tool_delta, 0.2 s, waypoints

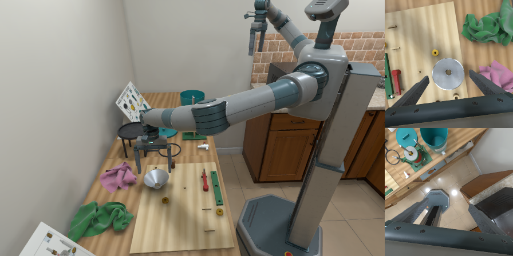R 391 256 1364, 0 100 0, 63 0 78, 128. L -182 660 736, 0 99 -17, -100 0 -4, 128. Base. Camera 771, -1 51 86, 100 1 0

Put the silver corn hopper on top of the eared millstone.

R500500500 L498500500 B500500500
